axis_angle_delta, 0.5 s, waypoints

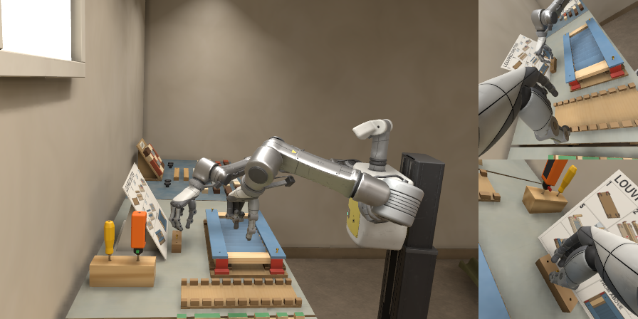R 777 150 931, -3 0 -100, 73 68 -2, 18, tips 16 34 134, 26 68 135, 7 68 135, -11 44 72. L 535 520 1072, 0 0 -100, -53 85 0, 44, tips 12 -9 132, 16 -93 134, 7 -47 80, -11 -43 71. Base. Camera 484 1606 1475, 7 -98 -18, -99 -8 6

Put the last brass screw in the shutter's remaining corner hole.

right position: 2.7 -0.9 -2.1; rotation: -0.08 -0.85 -0.52 1.6; gripper: 1.9; thumb: 0.0 -0.1 0.1; index: 0.0 0.0 0.0; middle: 0.0 0.0 0.0; ring: 0.0 0.0 0.0
left position: 0.0 0.0 0.0; rotation: -0.99 0.09 -0.12 0.1; gripper: 4.5; thumb: 0.0 0.0 0.0; index: 0.0 0.0 -0.1; middle: 0.0 0.0 0.0; ring: 0.0 0.0 -0.1
base: 0.0 0.0 0.0
